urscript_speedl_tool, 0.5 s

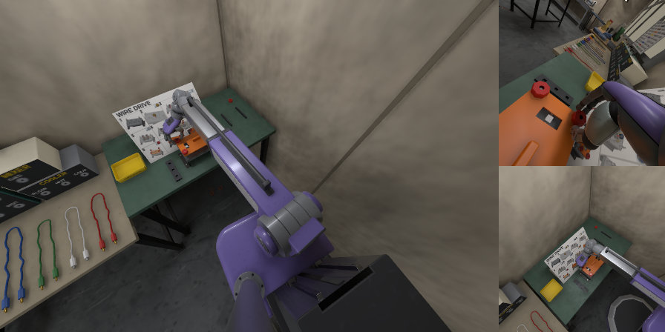R -386 701 572, 0 100 0, -80 0 -60, 30, tips 14 25 121, 24 69 123, 6 69 122, -8 30 74, -18 31 66. Base. Camera 826, 0 86 50, 100 0 0

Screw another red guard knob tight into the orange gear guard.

speedl(in_tool([0.000, -0.001, -0.001, 0.00, 0.00, 0.03]), a=5)
rq_move(202)
set_thumb([0.002, 0.010, 0.002])
set_index([0.000, -0.012, 0.001])
set_middle([0.000, -0.007, 0.001])
set_ring([-0.002, 0.002, 0.007])
set_little([-0.001, 0.003, 0.009])
set_base([0.000, 0.000, 0.000])
